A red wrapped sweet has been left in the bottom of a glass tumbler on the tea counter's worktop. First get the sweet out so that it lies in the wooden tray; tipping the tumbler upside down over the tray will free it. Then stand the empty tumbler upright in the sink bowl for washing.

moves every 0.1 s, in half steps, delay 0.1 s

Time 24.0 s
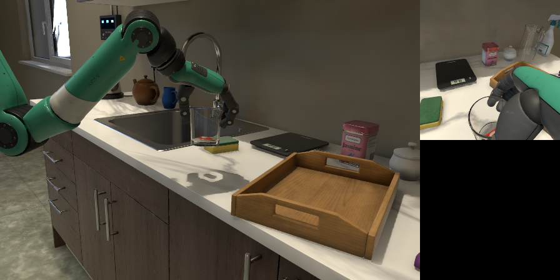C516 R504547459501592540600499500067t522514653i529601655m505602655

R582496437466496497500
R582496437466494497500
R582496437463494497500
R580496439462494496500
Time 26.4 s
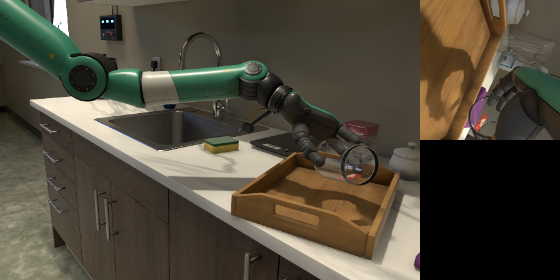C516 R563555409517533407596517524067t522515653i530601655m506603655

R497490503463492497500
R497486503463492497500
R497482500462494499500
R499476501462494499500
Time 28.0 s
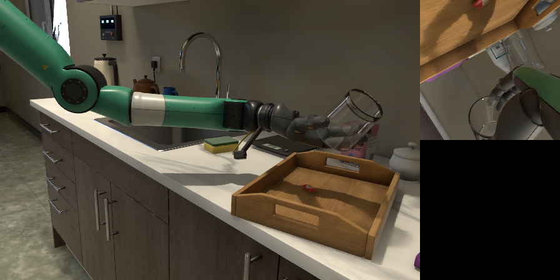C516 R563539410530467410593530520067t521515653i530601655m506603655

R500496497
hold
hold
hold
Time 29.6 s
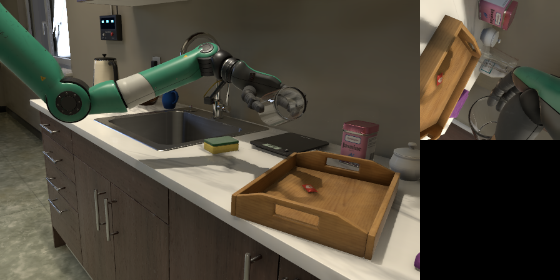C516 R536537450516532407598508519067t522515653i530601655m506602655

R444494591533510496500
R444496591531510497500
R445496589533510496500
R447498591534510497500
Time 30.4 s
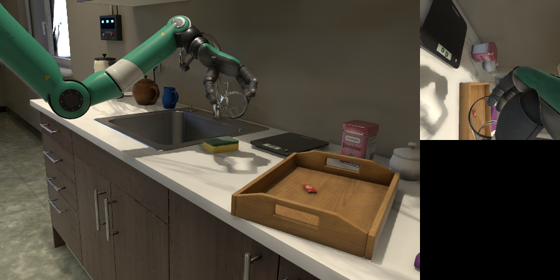C516 R512539491509573432600495508067t522514653i530601655m506602655

R454500595535508498500
R457502595535508496500
R459504592535510496500
R462506592537510497500
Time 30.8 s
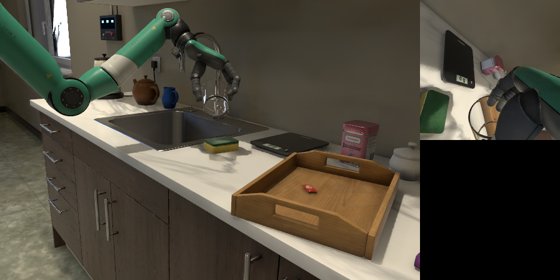C516 R503541513508588454600491500067t521514653i530601655m506602655

R466506591537510497500
R468508586537508497500
R471512584537508497500
R473512581538508496500
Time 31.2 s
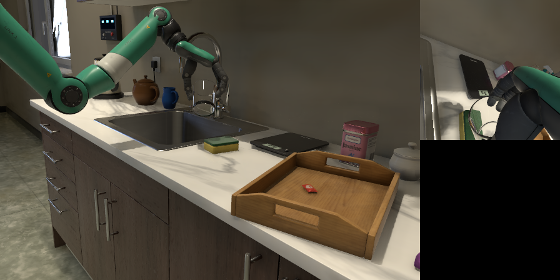C516 R495543534509597479599489491067t521514653i530601655m506602655

R478514576537508494500t503536493m501486497
R480516571535508496500
R482520567537508497500
R485520564537508497500
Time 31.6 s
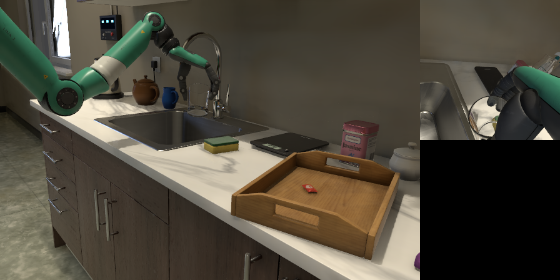C516 R491547551511599506598490482067t522514653i530601655m506602655

R489520559538508496500
R492524557537508494500
R493526552537508494500
R495530551537508497500
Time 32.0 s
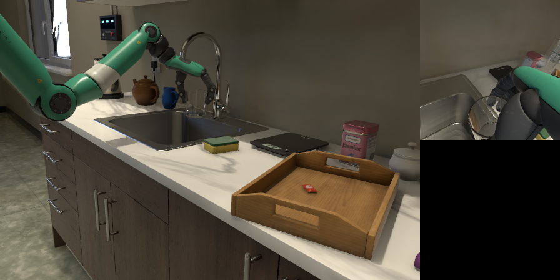C516 R489553565516593533596493473067t522514653i530601655m506602655

R499536550537508497500
R500542551537508494500
R503546545530506496500
R504542538523504497500
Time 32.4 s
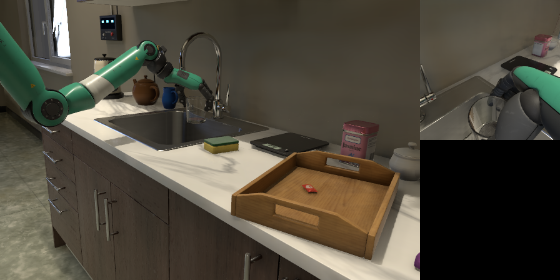C516 R489561577520582554594499467067t522514653i530601655m506602655

R503526523
hold
R501496499501500499500
hold
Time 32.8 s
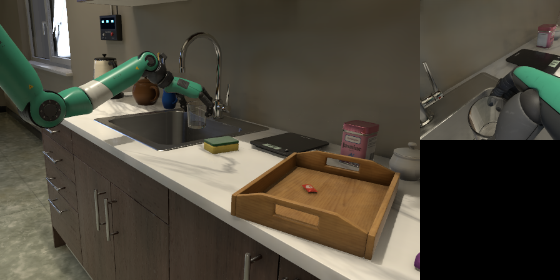C516 R490565580522578558594500466067t522514653i530601655m506602655

R501502501501500499500
R504520513503502500500
R509542525504502499500
R514564531504500499500
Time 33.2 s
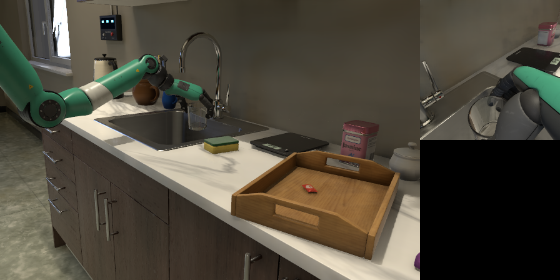C516 R491569583523577560594500465067t522514653i530601655m506602655

R518582530
R520594525
R518596518
R514592511
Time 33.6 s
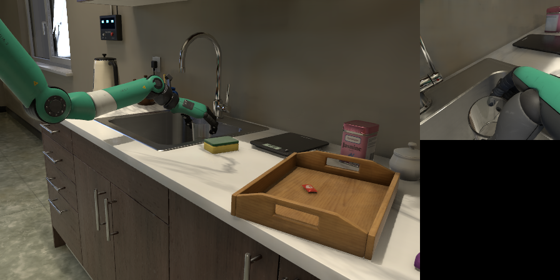C516 R495589589522577560594500465067t522514653i530601655m506602655

R511586506
R507566501
R503546500
R503528500
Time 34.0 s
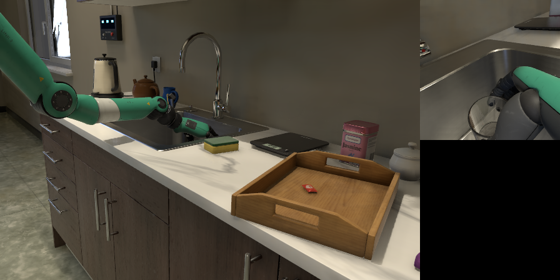C516 R497604590522576561594500465067t522514653i530601655m506602655

R501524499
R500522497
R500518500
R500510500
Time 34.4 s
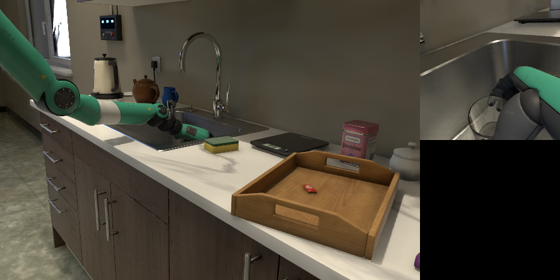C516 R497609590523576561594500465067t522514653i530601655m506602654

hold
Rt501536493i498479497
hold
R499506499t500527496i499484498m501490498
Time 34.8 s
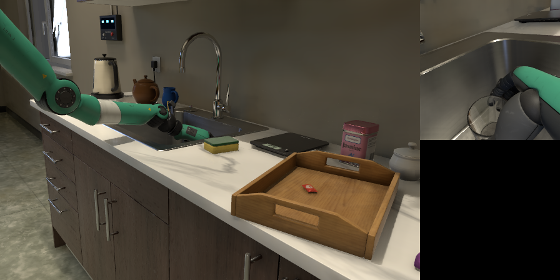C516 R497609591523576560594500465067t523514653i530601655m506602654

R499502499t500509500i500495500m500497500
R499500499t500499500i501500500m500501500
Rt500499500i500501500m500501500
Rt501499500i500502500m500502500
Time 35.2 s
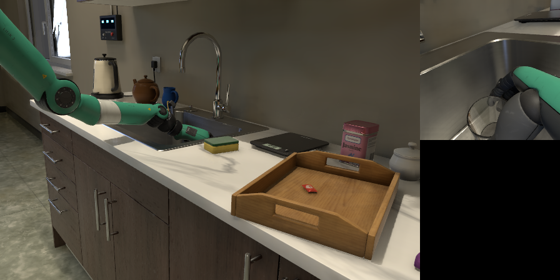C516 R497609590523577560594500465071t522511653i530603655m506603654

Rt501499500i500503500m500502500
Rt500494500i500506500m500506500
R501498499t499489499i500511500m500511500
Rt499487500i500512500m500513500
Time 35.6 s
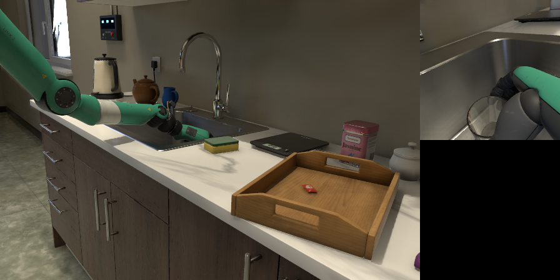C516 R497609590523576560594500465083t522506653i530609655m506610654

Rt499492500m500508500
Rm500503500
hold
R499496499t500498500i499503500m500503500
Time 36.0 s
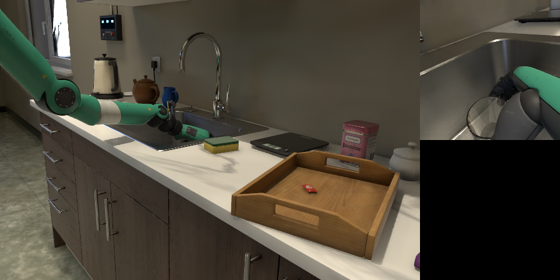C516 R497609590523576560594500465099t521498653i530617655m506617654

R496476493t500494500i499507500m500507500
R493450484
R490426473i500503500
R487414465
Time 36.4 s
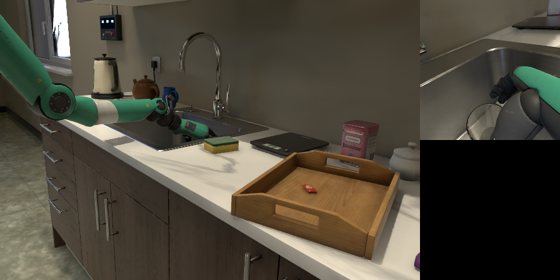C516 R496599587523576560594500465112t521492653i530624655m506624654

R484406459
R484406456
R484408453
R481410451
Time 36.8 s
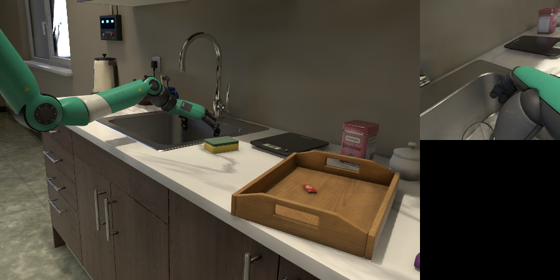C516 R492579577523576561594500465112t521492653i530624655m506624654

R480412446
R481416448
R483432455
R487448465
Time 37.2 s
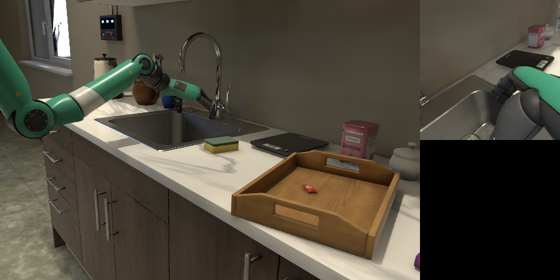C516 R488561566523576561594500465112t521492653i530624655m506624654

R493472479
hold
hold
hold
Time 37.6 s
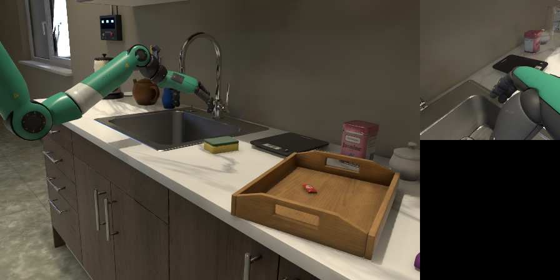C516 R487557563523576560594500465112t521492653i530624655m506624654

hold
hold
hold
R501500501
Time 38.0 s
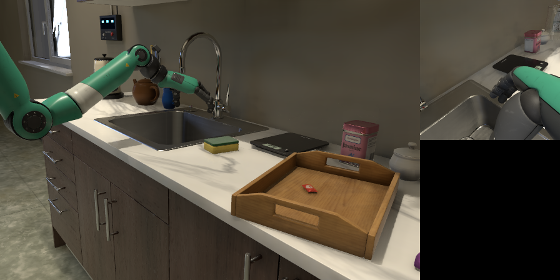C516 R487557563523576560594500465112t521492653i530624655m506624654

hold
hold
hold
hold
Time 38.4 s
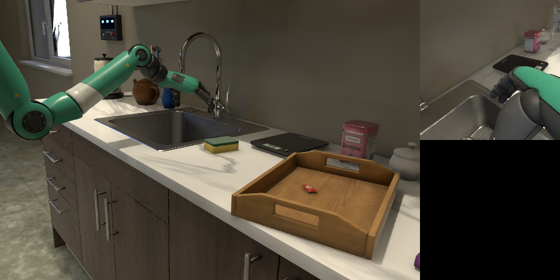C516 R487557563523576560594500465112t521492653i530624655m506624654

hold
hold
hold
hold
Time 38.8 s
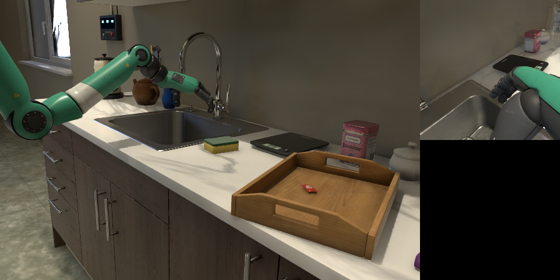C516 R487557563523576560594500465112t521492653i530624655m506624654

hold
hold
hold
hold
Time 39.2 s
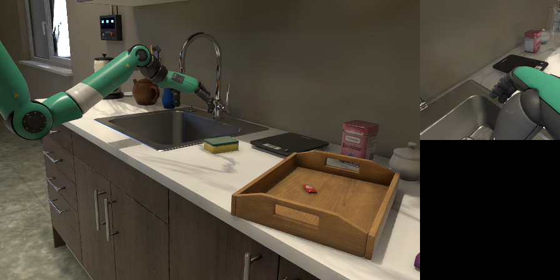C516 R487557563523576560594500465112t521492653i530624655m506624654

hold
hold
hold
hold
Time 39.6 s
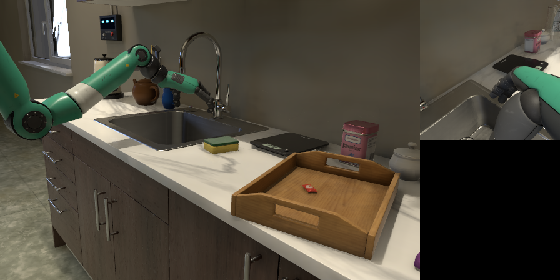C516 R487557563523576560594500465112t521492653i530624655m506624654

done
